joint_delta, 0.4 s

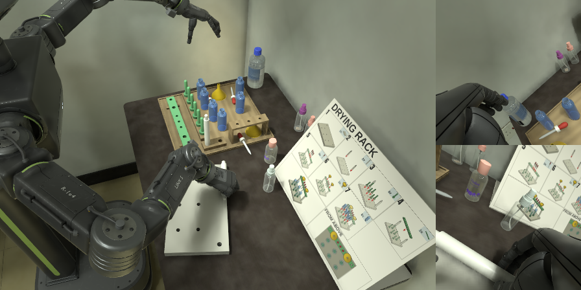R joints 82 55 -102 113 39 -63 94, 534 -209 41, 4 13 -99, 96 -28 0, 13, tips 12 26 104, 20 51 106, 5 52 105, -8 34 51, -18 33 46. L joints 99 60 -84 105 70 -69 50, 581 243 264, 10 -9 -99, -99 1 -10, 81, tips 13 10 103, 18 -89 104, 3 -90 105, -11 -90 102, -24 -88 86. Torso joints 632. Base. Camera 383 -762 875, 15 65 -75, 97 -24 -1

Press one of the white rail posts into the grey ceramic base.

R534511497527528481494487t502515495i499491497m500493497r500500497l500501497 L502499501499502498499500 T498 B500500500
